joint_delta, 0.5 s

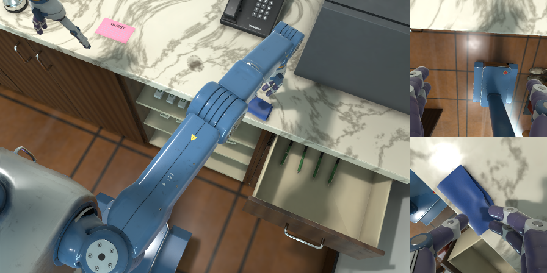R joints 109 14 39 -1 -74 27, 678 -347 286, -9 8 -99, 76 -64 -12, 26, tips 0 -22 146, 12 21 147, -12 21 147. L joints 154 0 97 0 -55 90, 546 225 422, 0 0 -100, 0 -100 0, 126, tips 0 75 145, 12 -74 147, -12 -74 147. Torso joints 767. Camera 108 -401 1208, 36 15 -92, 40 -92 0

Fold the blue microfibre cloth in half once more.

R535529561509538689501t500500500i500500501m500500500 L500499500500500500500
